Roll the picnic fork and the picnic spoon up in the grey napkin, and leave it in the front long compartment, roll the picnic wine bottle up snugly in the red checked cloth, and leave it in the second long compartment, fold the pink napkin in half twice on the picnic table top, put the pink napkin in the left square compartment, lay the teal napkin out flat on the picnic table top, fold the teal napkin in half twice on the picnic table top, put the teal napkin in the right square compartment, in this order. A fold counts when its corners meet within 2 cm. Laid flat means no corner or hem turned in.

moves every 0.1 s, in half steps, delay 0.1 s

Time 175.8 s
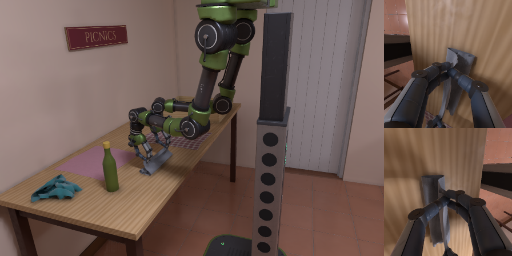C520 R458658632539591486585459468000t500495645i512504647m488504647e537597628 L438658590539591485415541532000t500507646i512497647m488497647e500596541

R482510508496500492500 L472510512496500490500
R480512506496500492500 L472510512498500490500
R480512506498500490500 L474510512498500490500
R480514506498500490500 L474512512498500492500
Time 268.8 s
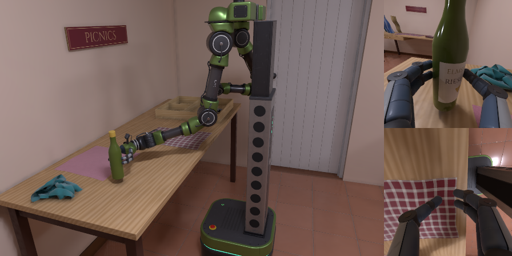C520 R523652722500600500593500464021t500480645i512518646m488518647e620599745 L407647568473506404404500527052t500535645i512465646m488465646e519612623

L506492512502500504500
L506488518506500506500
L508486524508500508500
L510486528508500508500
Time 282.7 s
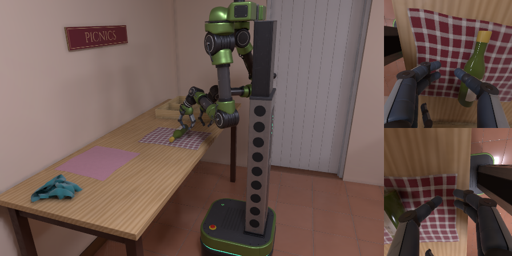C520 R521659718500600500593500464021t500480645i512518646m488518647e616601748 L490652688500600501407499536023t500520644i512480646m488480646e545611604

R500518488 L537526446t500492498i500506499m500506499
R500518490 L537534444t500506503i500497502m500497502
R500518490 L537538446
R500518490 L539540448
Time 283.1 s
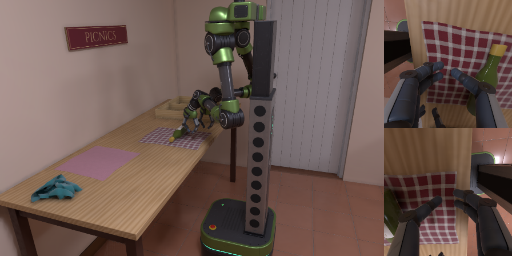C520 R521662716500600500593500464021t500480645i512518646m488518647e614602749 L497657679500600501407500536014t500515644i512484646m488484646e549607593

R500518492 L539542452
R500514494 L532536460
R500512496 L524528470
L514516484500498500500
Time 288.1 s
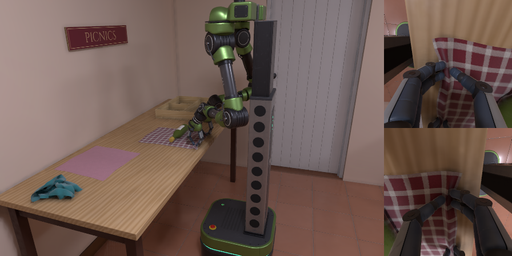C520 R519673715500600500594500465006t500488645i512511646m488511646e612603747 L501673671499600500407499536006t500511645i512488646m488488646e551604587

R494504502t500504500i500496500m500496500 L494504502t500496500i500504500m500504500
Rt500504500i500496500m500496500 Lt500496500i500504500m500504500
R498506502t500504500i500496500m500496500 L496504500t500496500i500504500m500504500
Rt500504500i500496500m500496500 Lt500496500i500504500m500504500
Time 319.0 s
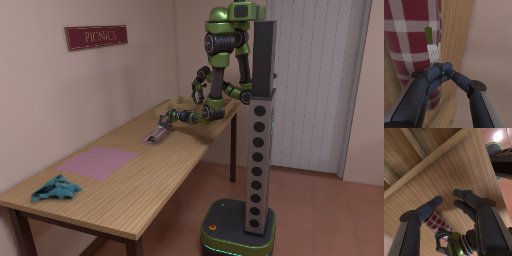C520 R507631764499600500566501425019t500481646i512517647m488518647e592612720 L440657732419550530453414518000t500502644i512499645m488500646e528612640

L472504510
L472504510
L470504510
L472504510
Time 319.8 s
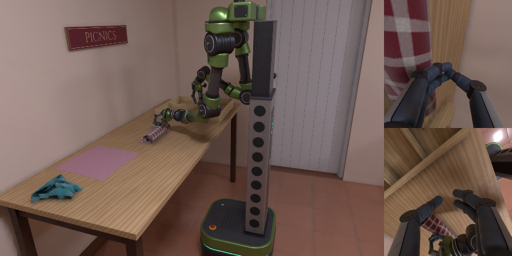C520 R507631764499600500566501425019t500481646i512517647m488518647e592612720 L430657736419551530453414518000t500502644i512499645m488499646e523610647

L472502508
L472502508
L474502510
L474504510
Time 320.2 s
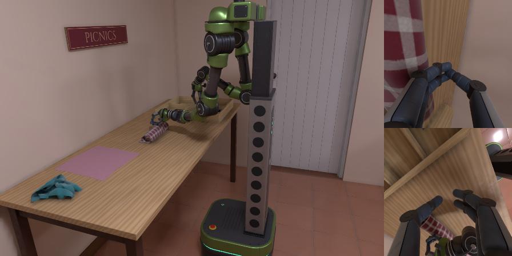C520 R507631764499600500566501425019t500481646i512517647m488518647e592612720 L425657738419550530453414518000t500502644i512499645m488499646e520609650

L474504508
L474502508
L478502506
L482502506
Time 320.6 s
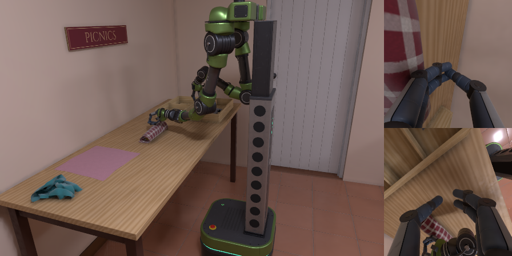C520 R507631764499600500566501425019t500481646i512517647m488518647e592612720 L421657739419551530453414518000t500502644i512498645m488499646e517607653

L486504504
L490502502
L492502500
L496502500
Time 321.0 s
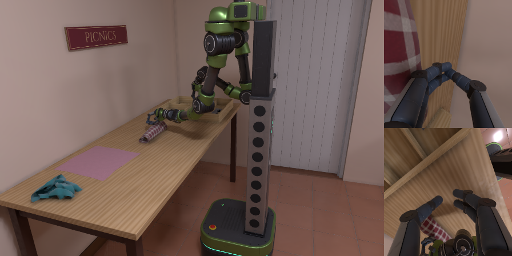C520 R507631764499600500566501425019t500481646i512517647m488518647e592612720 L419657740419551530453414518000t500502644i512498645m488499646e515606655

hold
hold
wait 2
L502494498
L502490498
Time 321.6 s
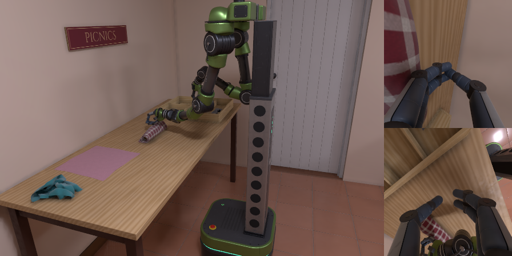C520 R507631764499600500566501425019t500481646i512517647m488518647e592612720 L418657740419551530453414518000t500502644i512498645m488499646e515606656

L506482496
L510478496500500500500m500510495
L520478492500500498500
L528480490
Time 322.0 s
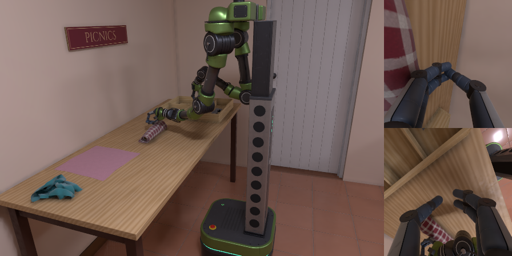C520 R507631764499600500566501425019t500481646i512517647m488518647e592612720 L419654740419551530453414518000t500501644i512498646m488499646e516607653

L534484488500500498500
L538486488500500498500t500499499i500501499m500501499
L538492488498500496500
L538496486498500496500t500497499i500502499m500503499
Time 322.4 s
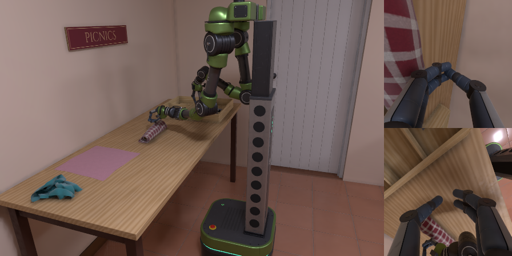C520 R507631764499600500566501425019t500481646i512517647m488518647e592612720 L424652738420552530452415519000t500502644i512497646m488498646e521609648

L536498486498500496500t500492496i500506497m500507496
L536502486498500494500t500491496
L536504486t500494497i500505498m500506497
L534508486498500494500t500493497i500506498m500506497
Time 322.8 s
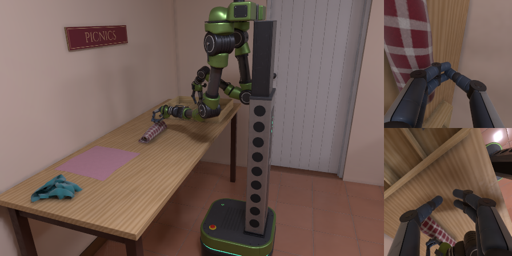C520 R507631764499600500566501425019t500481646i512517647m488518647e592612720 L430652736422555530449416520000t500501644i512497645m488498646e524611644

L530512486
L526518488498500494500t500494497i500505497
L518520492t500496498i500504498m500504498
L512516496
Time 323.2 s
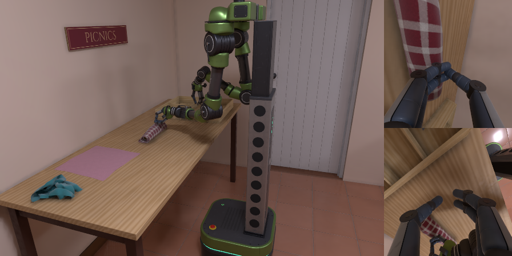C520 R507631764499600500566501425019t500481646i512517647m488518647e592612720 L435655734423557529446418521000t500502644i512497646m488498646e526612642

Lt500494497i500505498m500506497
L504504498
hold
hold
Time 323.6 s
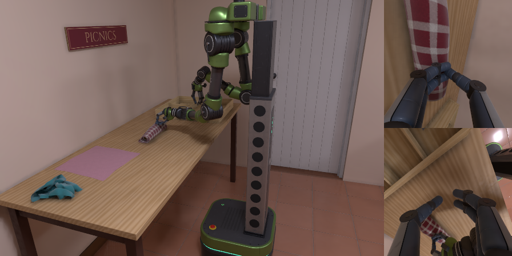C520 R507631764499600500566501425019t500481646i512517647m488518647e592612720 L436656734424558529446419521000t500502644i512497646m488497646e526612642

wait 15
L502500498
L502502498
L502504498
L500504498
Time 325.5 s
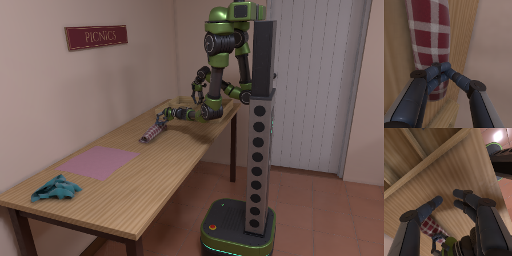C520 R507631764499600500566501425019t500481646i512517647m488518647e592612720 L436657734424558529446419521000t500502644i512497646m488497646e526612642

L498504500
L496504500
L492504502
L490502502t500488494i500509496m500512495
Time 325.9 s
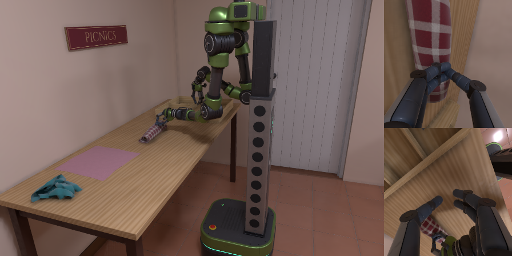C520 R507631764499600500566501425019t500481646i512517647m488518647e592612720 L435658734424558529446419521000t500502644i512497646m488497646e526611643

L486502504
L482502504m500511495
L478500506
L476500508
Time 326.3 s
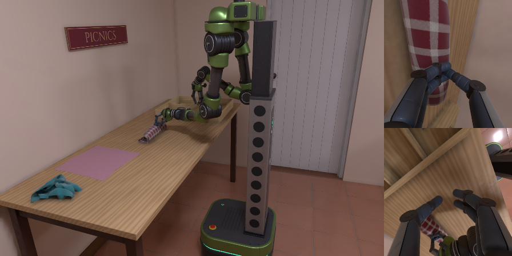C520 R507631764499600500566501425019t500481646i512517647m488518647e592612720 L432658735424558529446418521000t500501644i512498645m488498646e524611645

L476502508i500508496
L474502508
L474502508
L474500508
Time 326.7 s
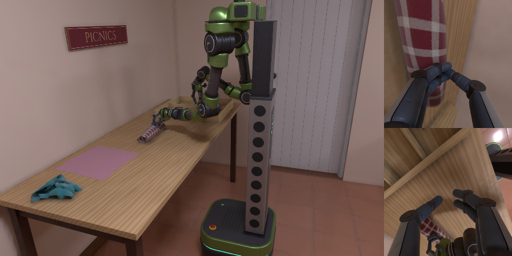C520 R507631764499600500566501425019t500481646i512517647m488518647e592612720 L428658737424558529446418521000t500501644i512499645m488499646e521610648

L476502508
L474500508
L474500508
L474502508
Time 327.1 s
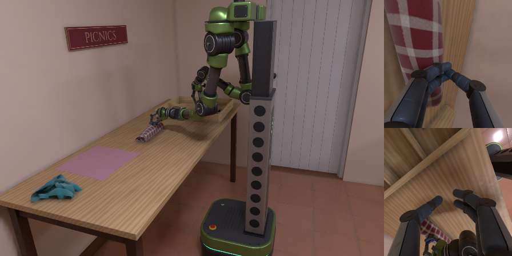C520 R507631764499600500566501425019t500481646i512517647m488518647e592612720 L423657739424558529446419521000t500501644i512499645m488499646e519608651

L474502510
L476504510
L476504508
L474504508
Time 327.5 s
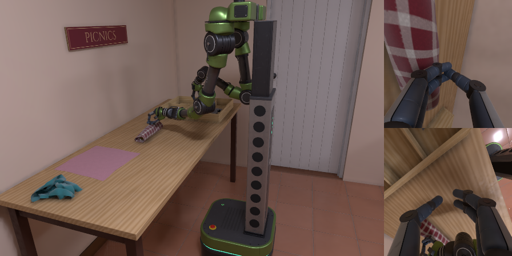C520 R507631764499600500566501425019t500481646i512517647m488518647e592612720 L419657741424558529446419521000t500501644i512499645m488499646e515606654

L474504508
L474502508
L476504508
L474504508
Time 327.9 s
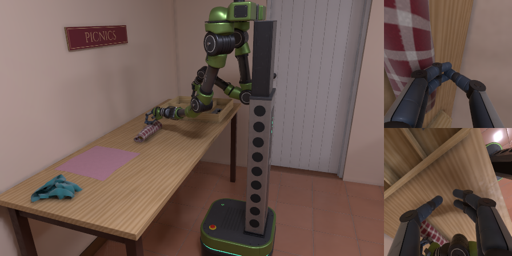C520 R507631764499600500566501425019t500481646i512517647m488518647e592612720 L414658742424558529446419521000t500501644i512498645m488499646e512604658

L474502506
L474502506
L476504506m500510495
L476504508
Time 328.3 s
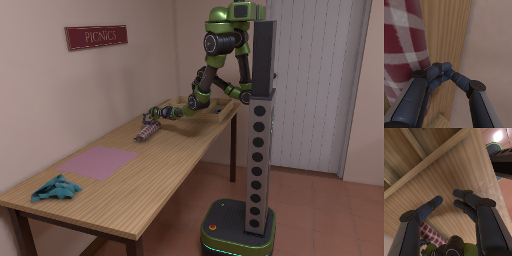C520 R507631764499600500566501425019t500481646i512517647m488518647e592612720 L410658744424558529446419521000t500501644i512498645m488499646e508601662

L476504508
L476502508
L476502508
L478502506
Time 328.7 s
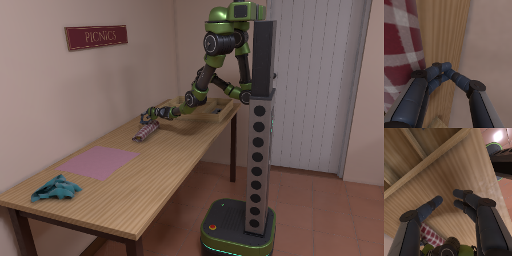C520 R507631764499600500566501425019t500481646i512517647m488518647e592612720 L406658746424558529446419521000t500501644i512498645m488499646e503598666

L480502506
L484502504
L486500502
L490498502
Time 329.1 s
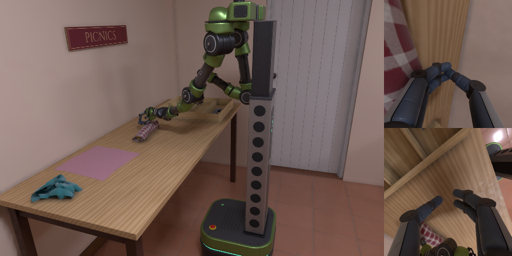C520 R507631764499600500566501425019t500481646i512517647m488518647e592612720 L402659747424558529446419521000t500501644i512498645m488499646e499593670

hold
hold
hold
hold
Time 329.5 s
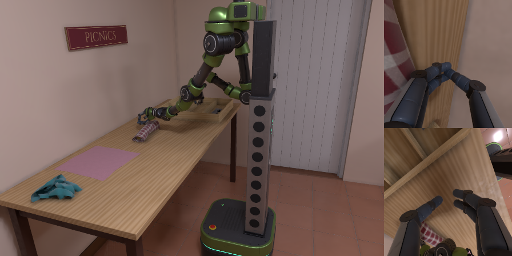C520 R507631764499600500566501425019t500481646i512517647m488518647e592611720 L401659747424558529446419521000t500502644i512497646m488497646e498592671

hold
Lt500501500i500499500m500500499
Li500499500
Lt500499499i500501499m500502498
Lt500487494i500510496m500512495
Li500510495
Lt500488494
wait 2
Lt500502501i500500501m500500499
hold
L502486496500500498500i500501500
L504474496498498494500t500488493i500510494m500512494
L510464492496498488500t500487493
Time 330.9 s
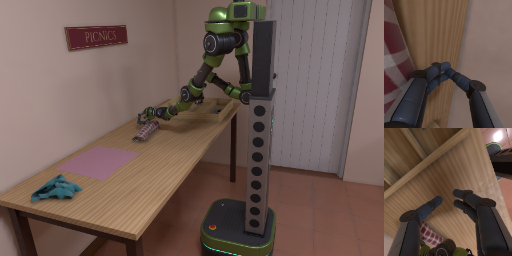C520 R507631764499600500566501425019t500481646i512517647m488518647e592612720 L401657747424559528445419521000t500502644i512497646m488497646e500594669

L514460492494500482500m500512495
L518462490494500476500t500489494i500509496
L518466490492500472500t500498499i500503499m500503499
L518470490490500470500t500499499i500502499
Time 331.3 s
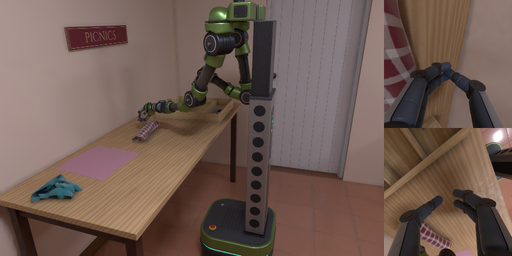C520 R507631764499600500566501425019t500481646i512517647m488518647e592611720 L404652745432569525435428523000t500500643i512497646m488498646e505600663

L518474490490500470500t500499500i500502499m500502499
L518480486490500468500t500497499i500503499m500503498
L518484486490500468500t500496498i500504498m500504497
L518488486490500468500t500498499i500503499m500503498
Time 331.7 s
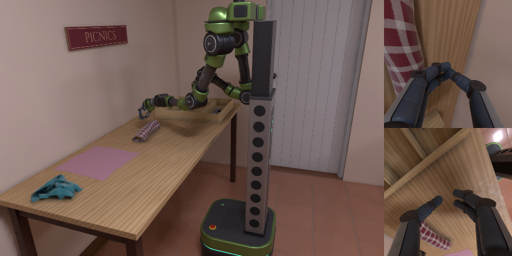C520 R507631764499600500566501425019t500481646i512517647m488518647e592612720 L407649743445581520423442527000t500501644i512497646m488497646e505601661

L518490488490500470500t500497498m500504498
L516494490492500476500t500495498i500505498m500506498
L512494492494502480500t500495497
hold
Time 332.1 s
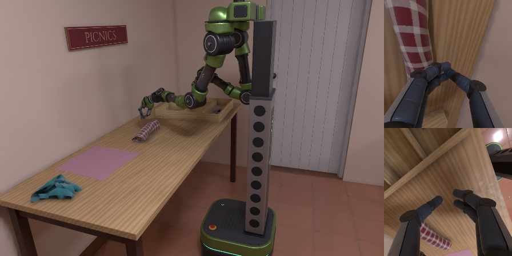C520 R507631764499600500566501425019t500481646i512517647m488518647e592612720 L409648742458589516416455530000t500501644i512497646m488498646e504600662

Lt500497498i500503498m500504498
Lt500496498i500504498m500505498
L502498498t500494497i500505497m500505497
Lt500493497i500506497m500506497
hold
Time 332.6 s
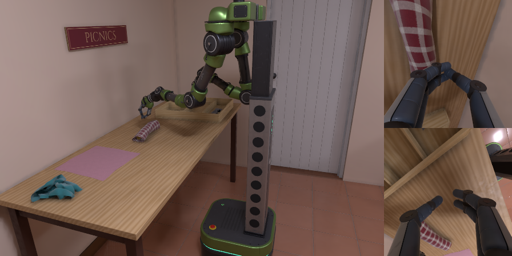C520 R507631764499600500566501425019t500481646i512517647m488518647e592611720 L410648742460591515415458530000t500501643i512497645m488498646e503600662

Lm500507497
L504498496498500496500t500504501i500496501m500496501
L506498494498498492500t500531506i500476505m500476505
L510498492496498486500t500553504i500451503m500450503
L512498492494498482500t500549502i500448500m500447500
L514498490492498478500t500533497m500462496
